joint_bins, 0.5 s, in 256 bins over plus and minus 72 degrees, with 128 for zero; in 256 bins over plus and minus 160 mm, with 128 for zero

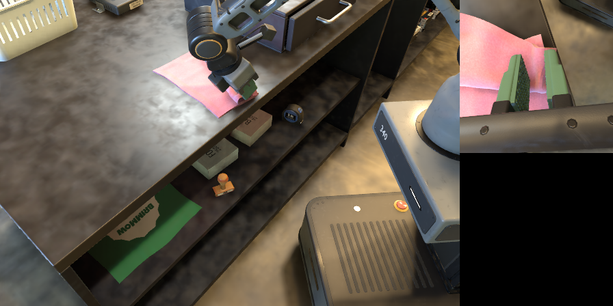R joints 12 40 92 -22 70 146, 474 -157 808, -40 -27 -87, -55 84 -1, 19. Torso joints 392. Camera 547 485 1322, -4 -66 -75, -100 7 -1

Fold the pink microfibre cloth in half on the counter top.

128 126 127 128 131 127 70 128
